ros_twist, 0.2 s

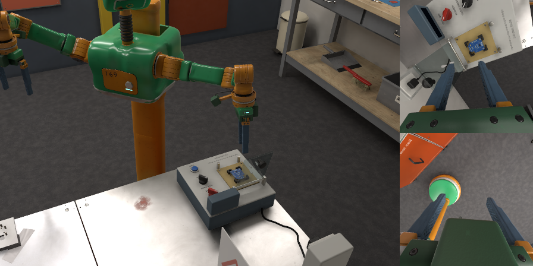R 347 -251 284, 0 0 -100, 0 -100 0, 80. L 280 490 213, 13 14 -98, -90 -39 -17, 46. Camera 1234 626 986, -76 -22 -61, -31 95 4

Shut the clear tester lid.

right_twist: {linear: {x: 0.000, y: 0.000, z: 0.000}, angular: {x: 0.00, y: 0.00, z: 0.00}}
right_gripper: {position: 0.080}
left_twist: {linear: {x: 0.010, y: 0.009, z: 0.046}, angular: {x: -0.03, y: -0.20, z: 0.68}}
left_gripper: {position: 0.046}
